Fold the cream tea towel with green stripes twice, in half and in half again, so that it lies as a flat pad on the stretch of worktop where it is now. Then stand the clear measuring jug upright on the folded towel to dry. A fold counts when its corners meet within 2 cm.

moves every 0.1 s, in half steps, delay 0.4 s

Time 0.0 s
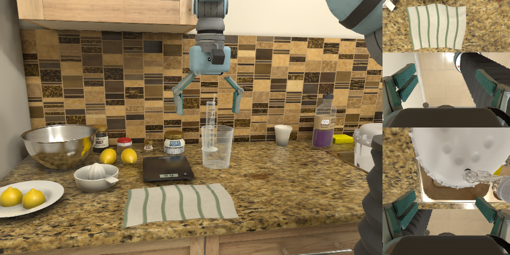C513 R698546483500600500599500516120e690507426 L510529408500600500599500517120e512445354

hold
L500500497
L497506492499496499500
L492514483497492500500
L486524472496488499500
L483534460496482499500
L482546453494476500500
L483556452494472503500
L486564455494470503500
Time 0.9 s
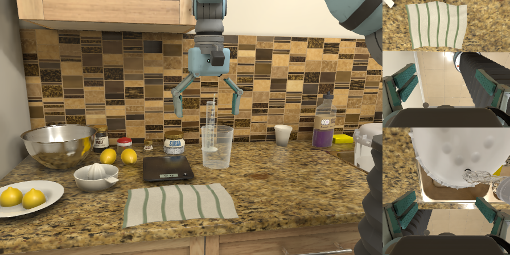C513 R698546483500600500599500516120e690507426 L509531405501600499598500520120e509449351

L492572463499466504500
L500578472501462507500
L510582484506456508500e487642465
L520578500510452510500e504650473
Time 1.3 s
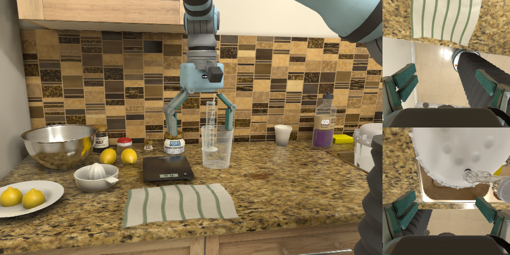C513 R698546483500600500599500516120e690507426 L506541396502600497593500537120e500466341

L530574516516446510500
L538562530520444509500
L547552541524440507500
L552540547525436503500
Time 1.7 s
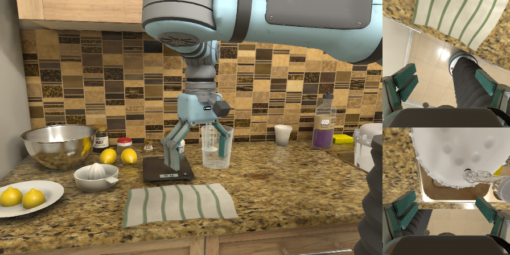C513 R698546483500600500599500516120e690507426 L506557392499600500579501561120e497495333

L554526548525438500500
L555516547525440497500
L551508543524444496500
L545502534520450494500
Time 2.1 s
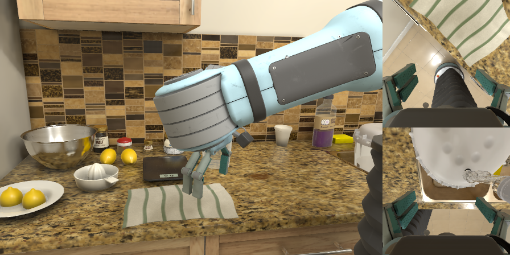C513 R698546483500600500599500516120e690507426 L514569398492599512549494587120e506524334

L537498526517458494500
L528496517511468494500
L517496511507480496500
L508498506
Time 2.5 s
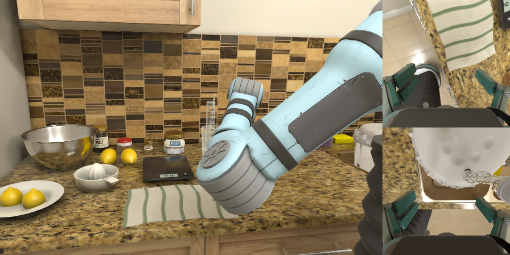C513 R698546483500600500599500516120e690507426 L524572407487596523509478597120e521543341

hold
hold
L500502500500500500460
L500514500496500496460
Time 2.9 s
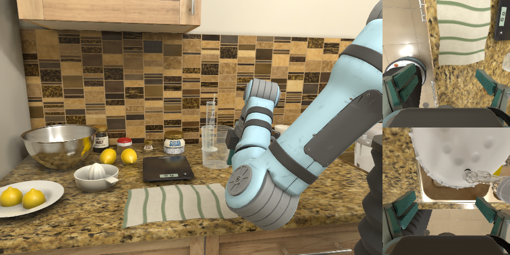C513 R698546483500600500599500516120e690507426 L529572411485595527488471595120e527548344

L499528501490500493460
L496536501487500493460
L496536501487500493460
L496538501486500491460
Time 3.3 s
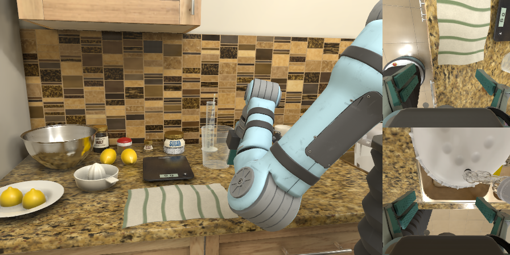C513 R698546483500600500599500516120e690507426 L529573411486595526488472595112e528548345

L496536501486500491475
L496534501487500493500
L499536501487500493500
L499534501486500494500
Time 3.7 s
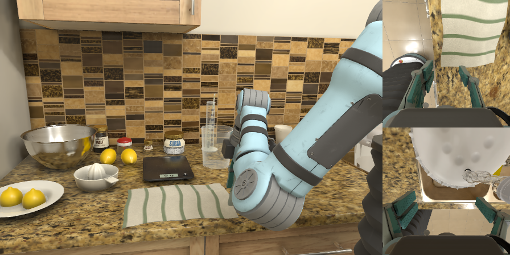C513 R698546483500600500599500516120e690507426 L528581411492598517487482597042e530550347

L499534501489500494500
L497536500493500496500
L499534499
L500522500
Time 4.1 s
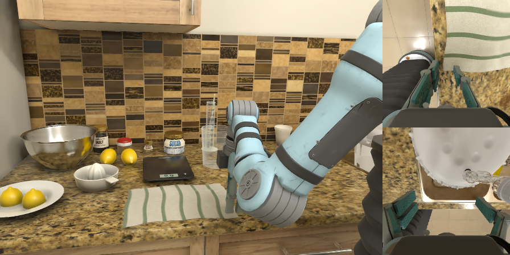C513 R698546483500600500599500516120e690507426 L528588412498600507486493599033e533551351

hold
L500508500500500500500
hold
hold
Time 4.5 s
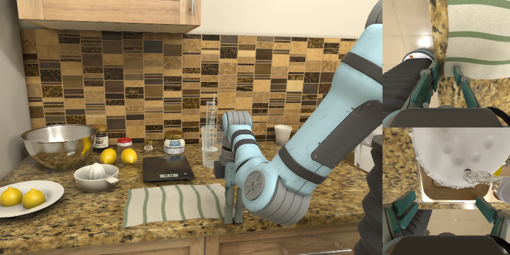C513 R698546483500600500599500516120e690507426 L527594412500600503486497599033e535551353

L500506500500500500468
hold
hold
L499504499
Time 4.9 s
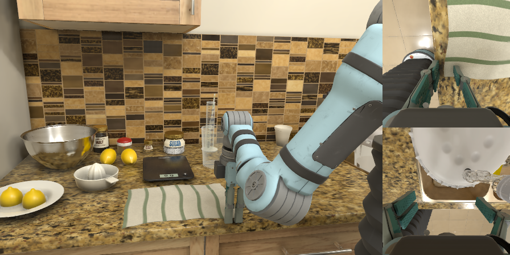C513 R698546483500600500599500516120e690507426 L527594412500600503486497599033e535551353

hold
hold
hold
hold
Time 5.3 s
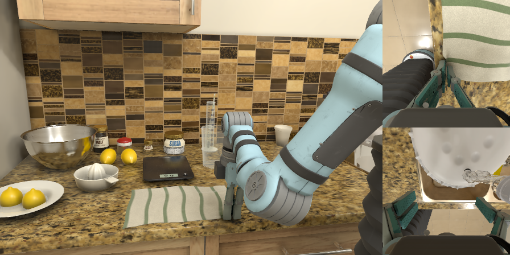C513 R698546483500600500599500516120e690507426 L527594412500600503486497599002e535552353

L490478516
L480458534500502500500
L473452552501502501500
L469462562503502503500
L463472573500502503500
L460482576499502501500
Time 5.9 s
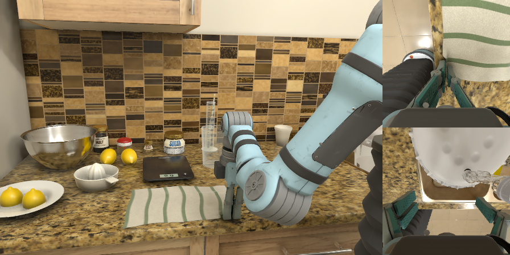C513 R698546483500600500599500516120e690507426 L526591414500600503486497599002e534550357

L459492581499502501500
L463498579
L486504574501502504500
L513508569
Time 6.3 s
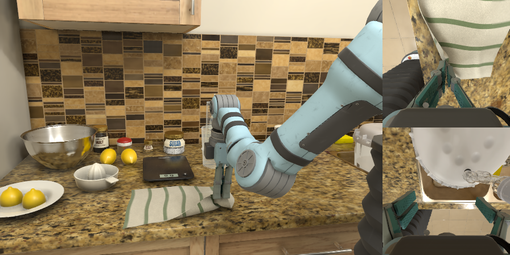C513 R698546483500600500599500516120e690507426 L519585427501600502488498599002e534543373

L547512558503504503500
L566512544
L565510531501502501500
L549508521
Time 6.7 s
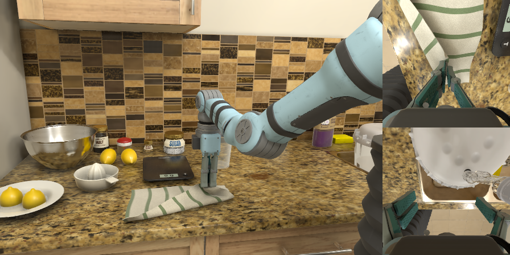C513 R698546483500600500599500516120e690507426 L514585443501600499489501599002e538532389

L527504513500502500500
hold
L500500500
hold
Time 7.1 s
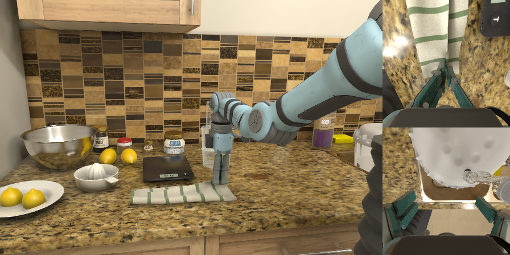C513 R698546483500600500599500516120e690507426 L526588451500600500491500600002e546531394

hold
hold
L493512507
L484522513
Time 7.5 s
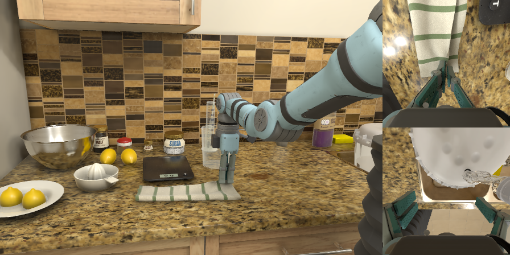C513 R698546483500600500599500516120e690507426 L528588452500600500492500600002e547531395

L487518510
hold
hold
hold
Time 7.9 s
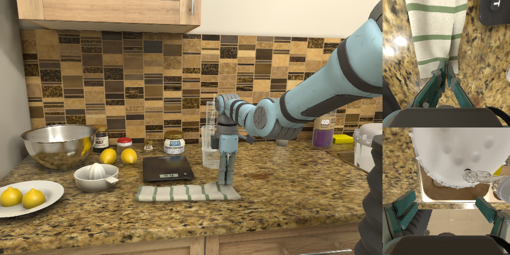C513 R698546483500600500599500516120e690507426 L527590453500600499492501600002e546527397

hold
L500500500
L500498500500500500524
L500494500
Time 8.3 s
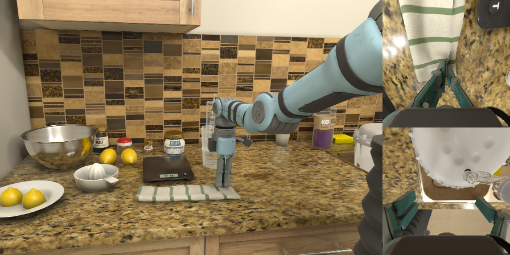C513 R698546483500600500599500516120e690507426 L526591454500600500492500600002e546527397

L490474499501498501500
L476444496506494503500
L449440491513490504500
L418464486517486506500
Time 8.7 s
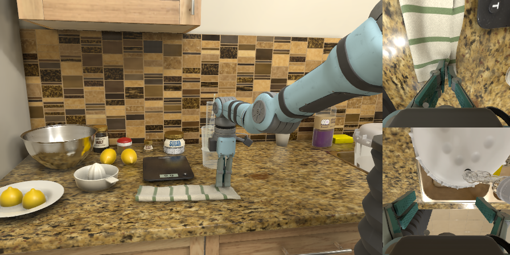C513 R698546483500600500599500516120e690507426 L526591454500600500492500600018e546527397

L393488483520484506500
L380498481523482506500
L383502481524482507500
L384502483524482507500
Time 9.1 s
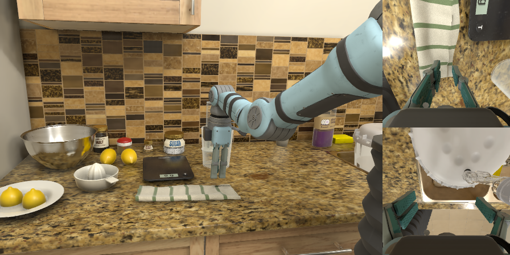C513 R698546483500600500599500516120e690507426 L517581453496600508486492599027e540530392

L384508483525482506500
L388516484525482506500
L398524486524484507500
L422530490517488506500
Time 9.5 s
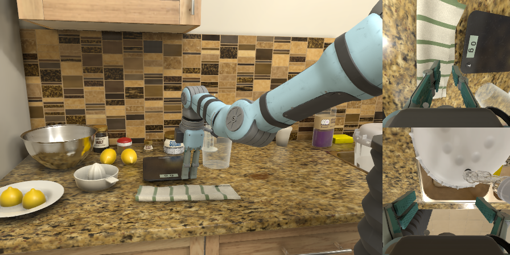C513 R698546483500600500599500516120e690507426 L493581449491597523474476593027e527529383

L452526494510492504500
L477514497
hold
hold
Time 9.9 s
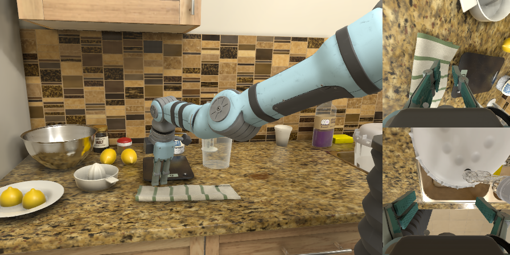C513 R698546483500600500599500516120e690507426 L473586446486592536466461586027e520523381

hold
L500506494
L500514486
L501512476
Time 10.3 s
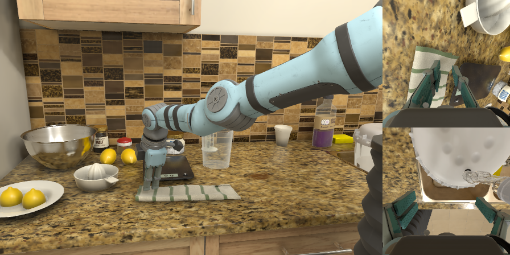C513 R698546483500600500599500516120e690507426 L470588446484591537464460584027e520521382

L501506467
L501502465
L500502466
L501502476
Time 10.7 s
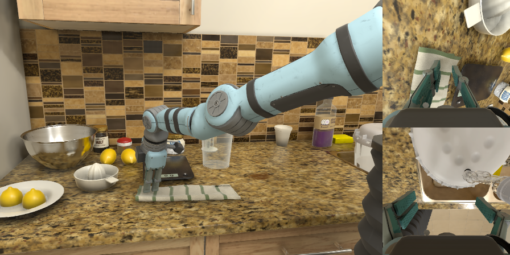C513 R698546483500600500599500516120e690507426 L471590443484591537464460584027e520525378

hold
hold
hold
L501500487
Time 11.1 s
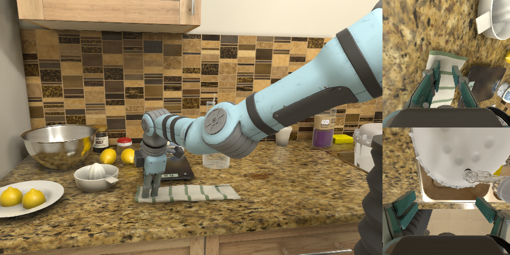C513 R698546483500600500599500516120e690507426 L471590437484591537465459584027e518530369

L501502473
L501500476
R500498497
L500500500
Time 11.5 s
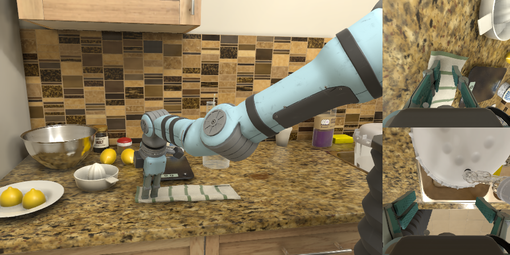C513 R698546483500600500599500516120e690507426 L471590436484591537464460584027e517531368

hold
hold
L511468503496510504516
L525440506490526510500
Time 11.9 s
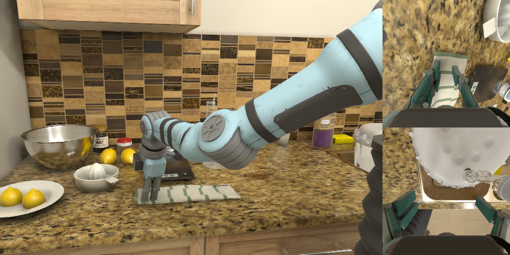C513 R698546482500600500599500516120e690507426 L471590433484591537465459584027e517532364

L549442510483546514500
L572468516476562516500
L585488520472570517500
L592496524472574517500
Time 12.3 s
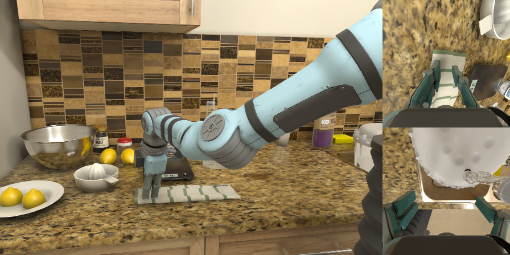C513 R698546483500600500599500516120e690507426 L473585434484592536472461588036e516532363

L589498524475572514500
L588500523475572511500
L589500521473574510500
L592500521475576508500
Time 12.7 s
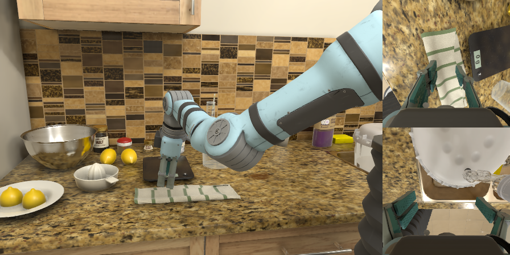C513 R698546483500600500599500516120e690507426 L489580438486595526520477595043e522535369

L592500521475576506500
L592502521476576504500
L590510520475576503500
L586520519477572500500
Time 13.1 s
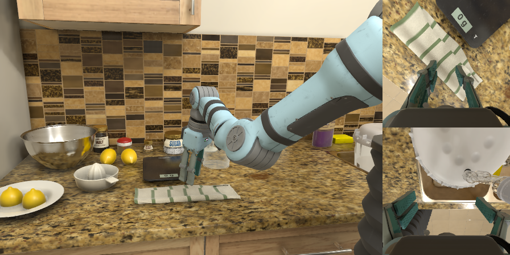C513 R698546483500600500599500516120e690507426 L507580442489598516566495575043e533538378

L576532514482562499500
L559536509487546499500
L537526503493526499500
hold
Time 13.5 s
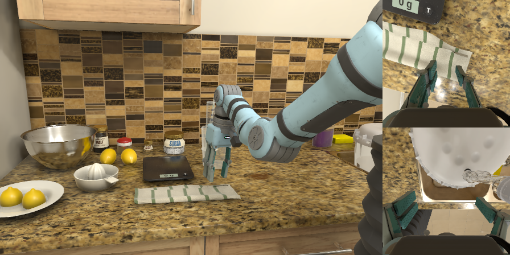C513 R698546483500600500599500516120e690507426 L525582447492600504595507531043e546538388

hold
L500500500500500500500
L500500500
hold
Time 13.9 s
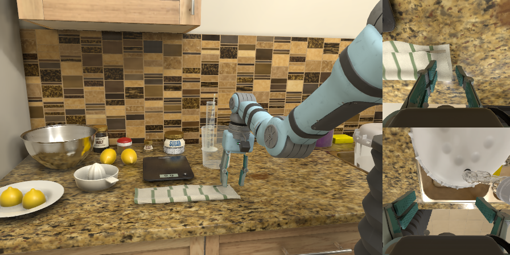C513 R698546483500600500599500516120e690507426 L533588448493600499599507509043e552538390

L500502500
L499516504
L499530510
L499528518
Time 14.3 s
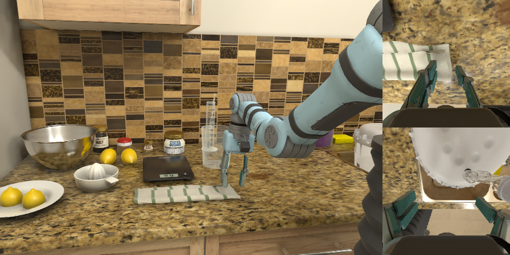C513 R698546483500600500599500516120e690507426 L533588448493600499599507509043e552538390

L499516527
L499504535
L499498535
L500486517
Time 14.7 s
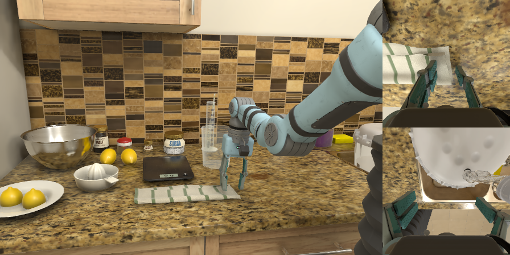C513 R698546483500600500599500516120e690507426 L533592450493600499599507509043e552536392

L503478492
L506488472
L506504463
L503520475
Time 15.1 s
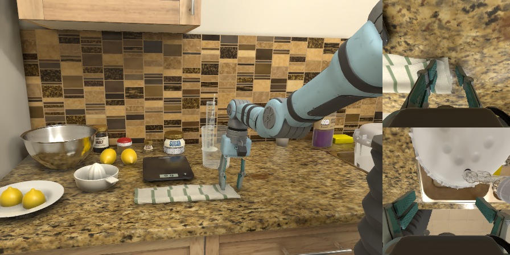C513 R698546483500600500599500516120e690507426 L533592455493600499599507509043e552529398

L500524489
L499518499499500499500
hold
L500506500
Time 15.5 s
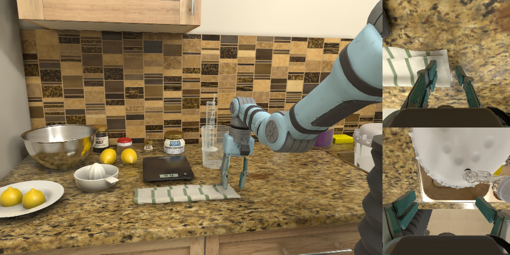C513 R698546483500600500599500516120e690507426 L534592450492600500599508509043e553537392

hold
L500504500
L504494501500498500500
L511486506
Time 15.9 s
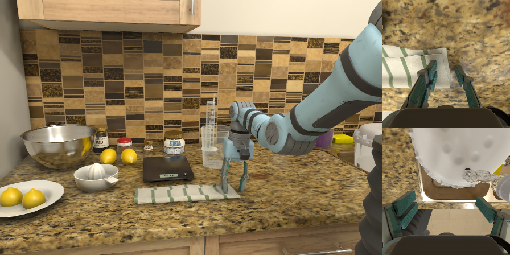C513 R698546482500600500599500516120e690507426 L534594450493600500599507509042e552537392

L517490511500498503500
L517502514
L513508521
L503504528
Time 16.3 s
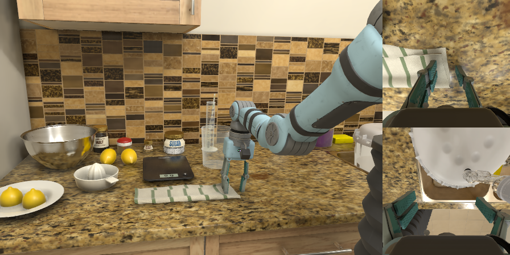C513 R698546483500600500599500516120e690507426 L535592450494600500599506510043e553537392

L496500530501500499500
L496500524
L497502514
L500502506
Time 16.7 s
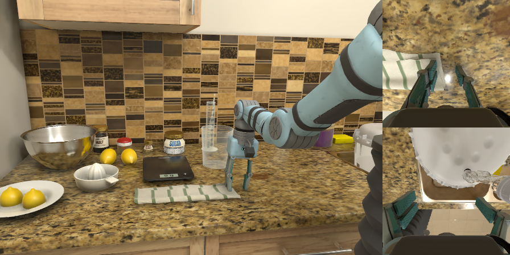C513 R698546483500600500599500516120e690507426 L538593454492600499599508510043e555532396

L499492499
L494480492
L486484472
L480496452
